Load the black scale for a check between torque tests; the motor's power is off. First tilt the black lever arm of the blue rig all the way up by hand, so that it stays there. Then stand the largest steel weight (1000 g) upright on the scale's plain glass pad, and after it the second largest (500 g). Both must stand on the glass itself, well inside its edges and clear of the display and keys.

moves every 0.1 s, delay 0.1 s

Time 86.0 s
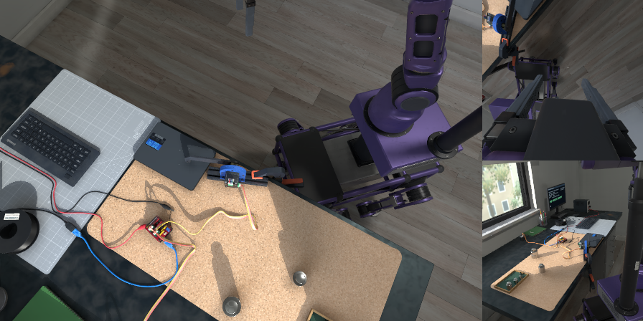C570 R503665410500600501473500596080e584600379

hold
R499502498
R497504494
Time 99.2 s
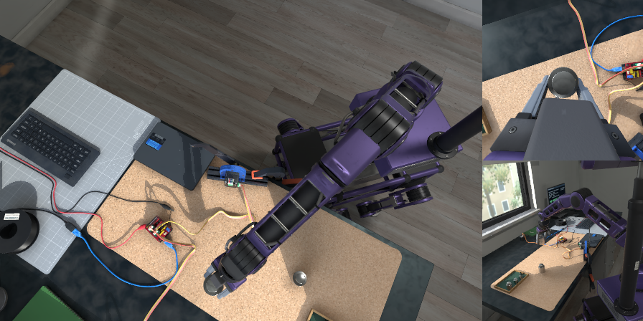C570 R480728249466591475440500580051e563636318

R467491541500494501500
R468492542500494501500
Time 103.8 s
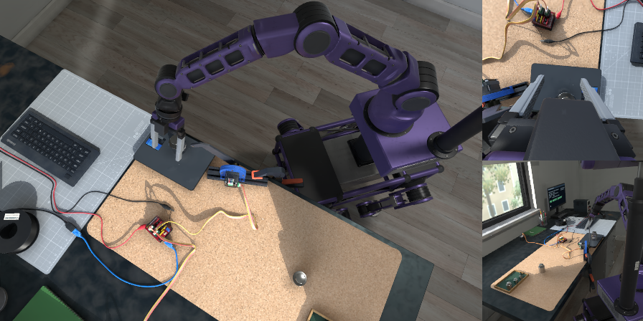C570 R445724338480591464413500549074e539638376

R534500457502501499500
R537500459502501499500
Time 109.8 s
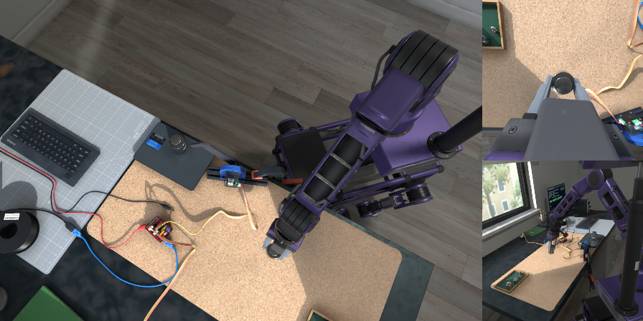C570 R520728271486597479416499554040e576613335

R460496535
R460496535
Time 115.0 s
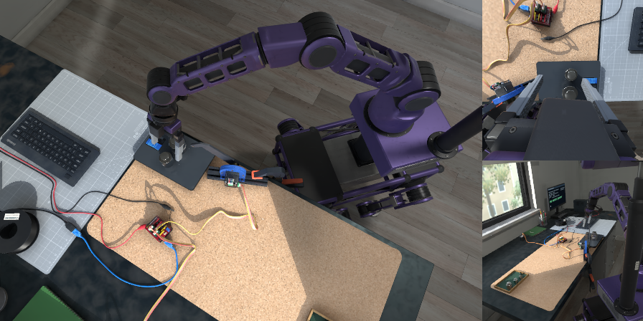C570 R446716339485597479419500558079e540636367

hold
hold
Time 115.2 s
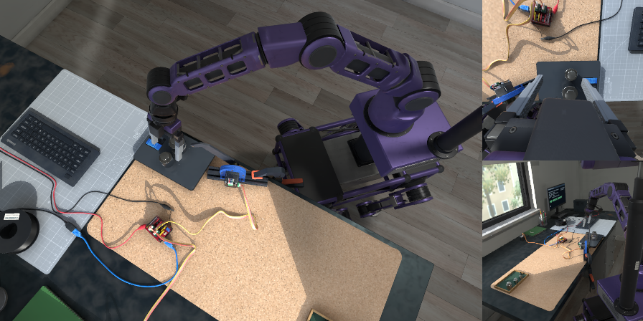C570 R446716339485597479419500558079e540636367

done
